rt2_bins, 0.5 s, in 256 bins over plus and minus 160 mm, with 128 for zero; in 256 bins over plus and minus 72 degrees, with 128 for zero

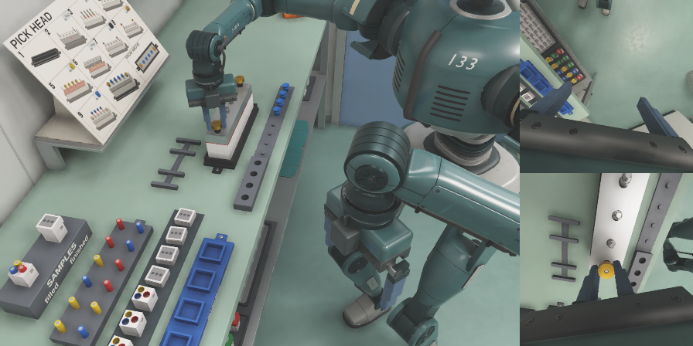R 418 -348 115, 0 0 -100, -93 36 0, 24. L 466 229 265, 0 0 -100, 0 100 0, 110. Base. Camera 745 491 822, -33 -63 -70, -86 51 -6

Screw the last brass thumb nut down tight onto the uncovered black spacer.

0 128 128 128 128 128 127 166 128 128 128 128 128 128 0 128 128 128
